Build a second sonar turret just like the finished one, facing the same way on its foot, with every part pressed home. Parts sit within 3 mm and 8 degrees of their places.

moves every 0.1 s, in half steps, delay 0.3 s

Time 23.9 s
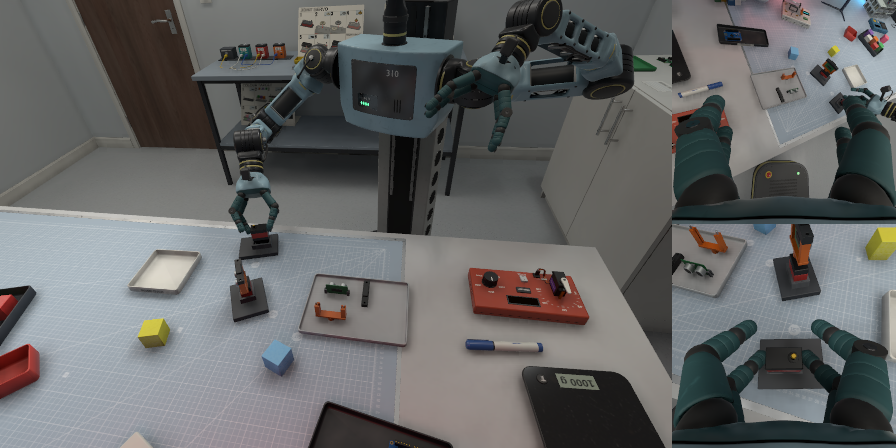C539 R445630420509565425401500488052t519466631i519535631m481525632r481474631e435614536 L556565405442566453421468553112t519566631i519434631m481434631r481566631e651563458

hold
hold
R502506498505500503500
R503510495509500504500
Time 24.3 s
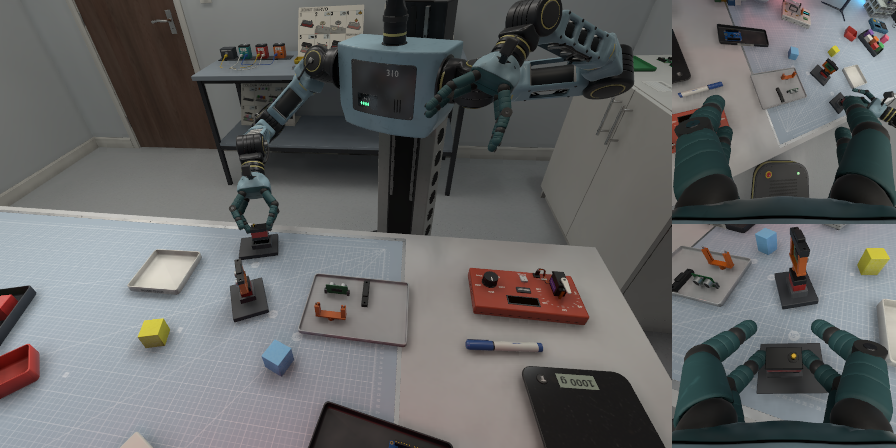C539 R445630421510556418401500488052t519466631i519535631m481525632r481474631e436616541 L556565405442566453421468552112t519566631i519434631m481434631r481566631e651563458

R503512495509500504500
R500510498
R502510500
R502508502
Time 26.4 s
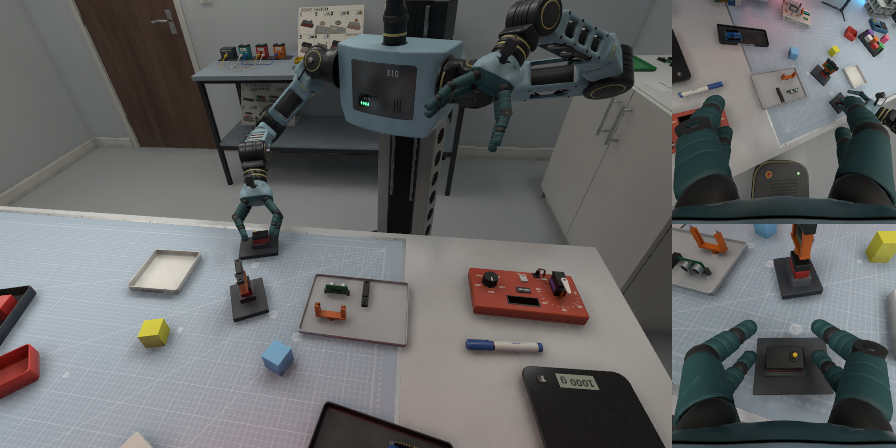C539 R445636420509560421401499488052t519466631i519535631m481538631r481462631e437617539 L556565405442566453421468552112t519566631i519434631m481434631r481566631e651563458

R500486502
R500476502
R492468500
R482470500
R464482498
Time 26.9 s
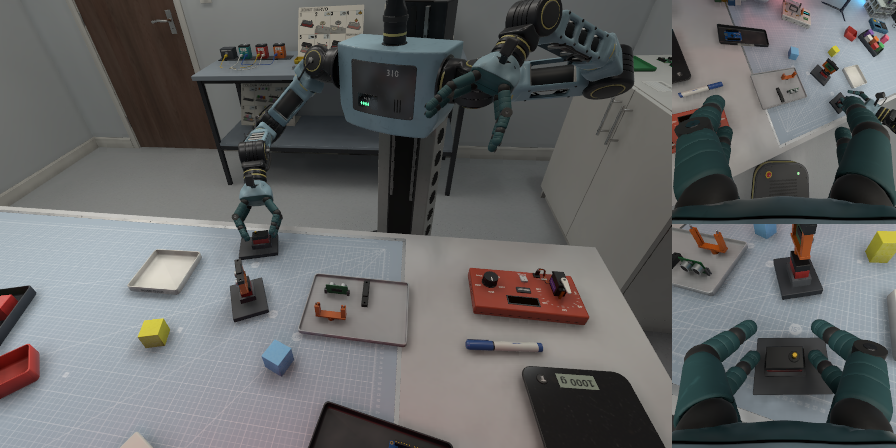C539 R445636420509560421401499488052t519466631i519535631m481535632r481465631e437617539 L556565405442566453421468552112t519566631i519434631m481434631r481566631e651563458

R453494498
R459508500
R477516501
R491524502
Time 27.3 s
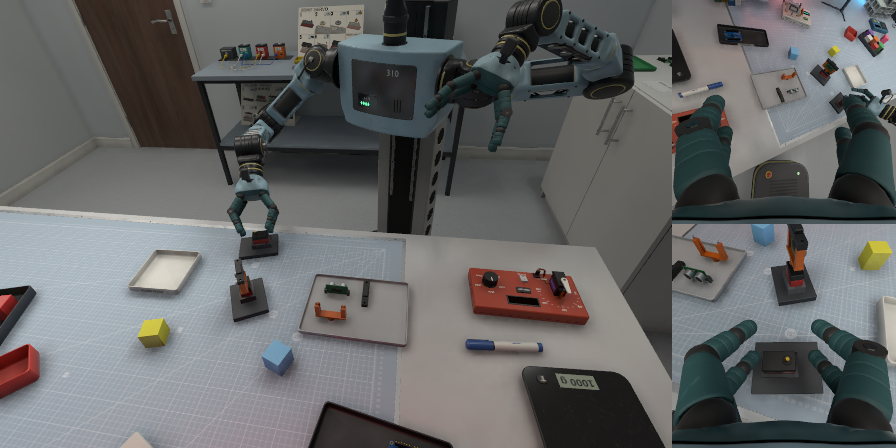C539 R442631420509560421401499488052t519466631i519535631m481535632r481465631e436615538 L556565405442566453421468552112t519566631i519434631m481434631r481566631e651563458

R497532504r500504500
Rr500508501
Rr500511501
R496518501
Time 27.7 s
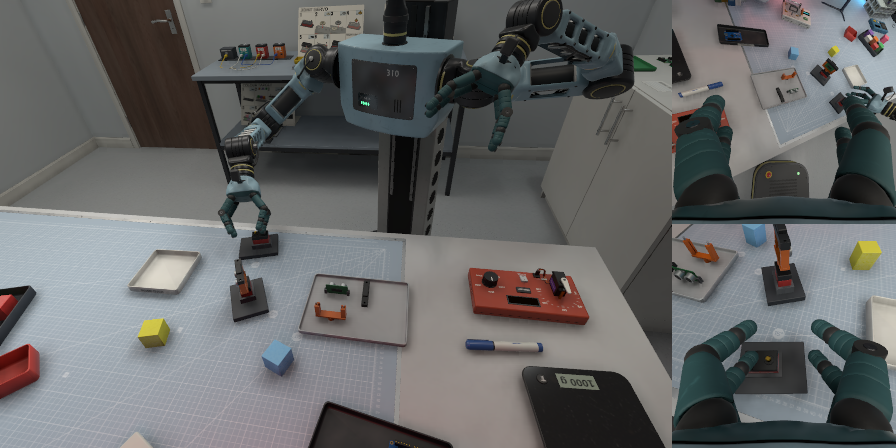C539 R438632420509559420401500488052t519466631i519535631m481535632r481462631e435614539 L557565405442566453421468552112t519566631i519434631m481434631r481566631e651563458

R496508501r500510501
R496506501r500511501
R496506501
Rr500512500
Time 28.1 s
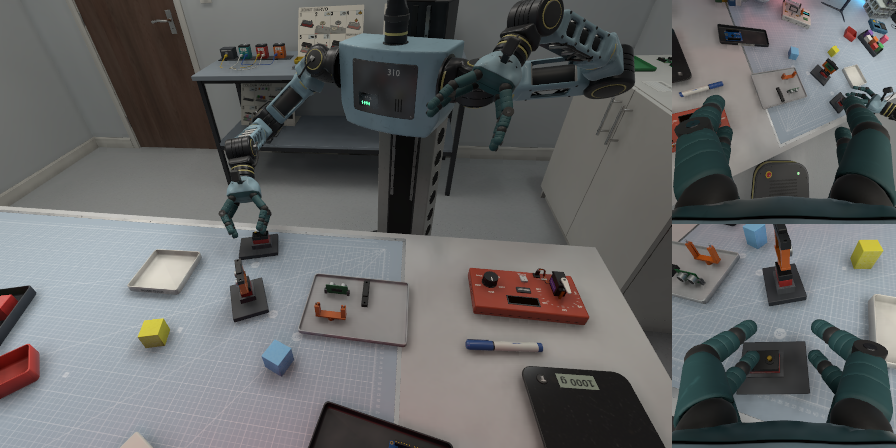C539 R438632420510559420401501489052t519466631i519535631m481535632r481464631e435614539 L557565405441566453421468553112t519566631i519434631m481434631r481566631e651563458

Rr500513498
Rr500512498
Rr500510498
R496498501t500488500i500512500m500511500r500486499
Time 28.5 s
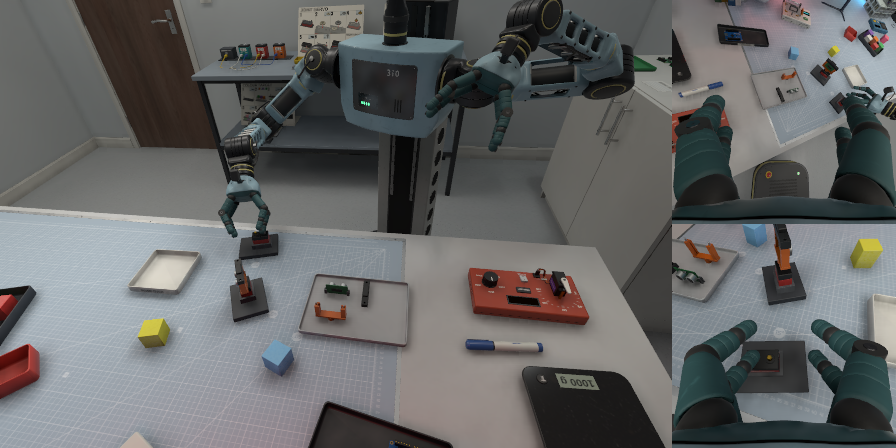C539 R438632420510560420401501488052t519466631i519535631m481535632r481465632e435614539 L557565405442566453421468553112t519566631i519434631m481434631r481566631e651563458

R496482501t500487500i500513500m500512500r500482499
R508464489r500480498
R531450470498504502500r500489499
R559452445498508502500r500499500
R578460420496512499500r500503501e536520405
